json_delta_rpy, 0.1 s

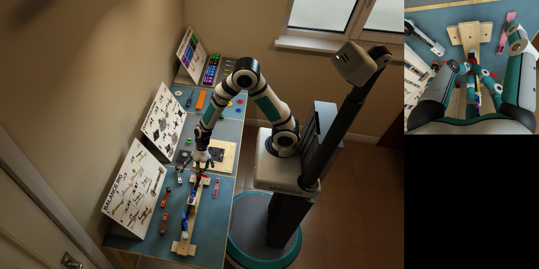R 439 79 121, 0 33 -94, -51 81 28, 9, tips 0 -10 146, 89 -29 145, 10 -3 143, -11 12 148, -89 -29 145. Base. Camera 279 887 1378, 12 -64 -76, -98 -19 1

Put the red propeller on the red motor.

{"arm": {"position": {"x": 0.2, "y": -0.2, "z": 1.5}, "grip": 0.05, "ring": {"ring_x": -0.6, "ring_y": 1.1, "ring_z": 0.4}}}
